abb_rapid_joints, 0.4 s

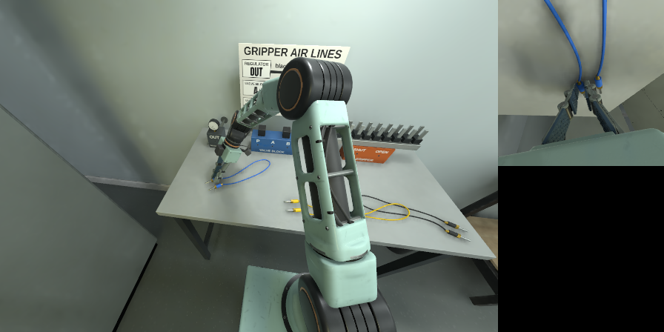R joints -16 44 16 92 23 51 -113, 438 358 24, -27 40 -88, -82 -57 -1, 16. Torso joints 323. Base. Camera -2 146 608, 67 10 -74, 14 -99 0
MoveAbsJ [-15.9,43.5,15.8,91.9,23.0,51.2,-112.5], vmax, fine, tool0;
g_MoveTo 15.5;
Set_torso [322.7];
Set_base [0.0,0.0,0.0];

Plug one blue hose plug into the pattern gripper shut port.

MoveAbsJ [-15.7,43.3,15.9,92.2,23.1,51.0,-112.6], vmax, fine, tool0;
g_MoveTo 0.0;
